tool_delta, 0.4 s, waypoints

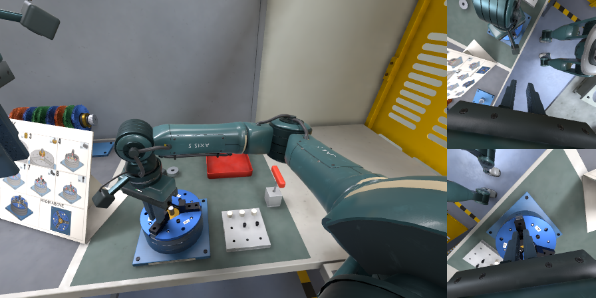R -157 401 307, -1 100 0, -92 -1 40, 9. L -248 142 187, 0 100 0, 37 0 -93, 22. Base. Head -37 34. Camera 521, 0 57 82, 100 0 0

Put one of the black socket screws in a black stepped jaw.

R500500509501500500491 L500500500500499500500 B500500500 E502500
